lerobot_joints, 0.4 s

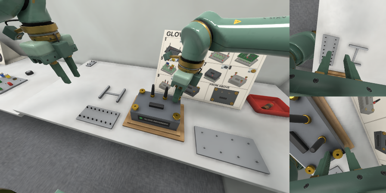R joints 132 16 -103 91 -97 99 -29, 537 -31 914, -1 2 -100, 94 -35 -1, 37. L joints 149 71 -103 114 164 -136 7, 449 352 992, 0 0 -100, 100 0 0, 32. Torso joints 151. Base. Camera 236 22 1184, 68 19 -70, 27 -96 0
{"right_j1.pos": 132.0, "right_j2.pos": 15.6, "right_j3.pos": -103.4, "right_j4.pos": 90.6, "right_j5.pos": -97.2, "right_j6.pos": 99.3, "right_j7.pos": -28.9, "right_grip.pos": 34, "left_j1.pos": 148.6, "left_j2.pos": 70.6, "left_j3.pos": -103.3, "left_j4.pos": 113.9, "left_j5.pos": 163.8, "left_j6.pos": -136.3, "left_j7.pos": 6.7, "left_grip.pos": 29, "t1.pos": 151.2, "forward.pos": 0.0, "left.pos": 0.0, "turn_left.pos": 0.0}

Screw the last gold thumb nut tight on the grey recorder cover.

{"right_j1.pos": 132.0, "right_j2.pos": 15.7, "right_j3.pos": -103.3, "right_j4.pos": 90.9, "right_j5.pos": -97.3, "right_j6.pos": 99.2, "right_j7.pos": -28.7, "right_grip.pos": 31, "left_j1.pos": 148.6, "left_j2.pos": 70.6, "left_j3.pos": -103.3, "left_j4.pos": 113.9, "left_j5.pos": 163.8, "left_j6.pos": -136.4, "left_j7.pos": 6.7, "left_grip.pos": 29, "t1.pos": 151.2, "forward.pos": 0.2, "left.pos": -0.2, "turn_left.pos": 0.0}
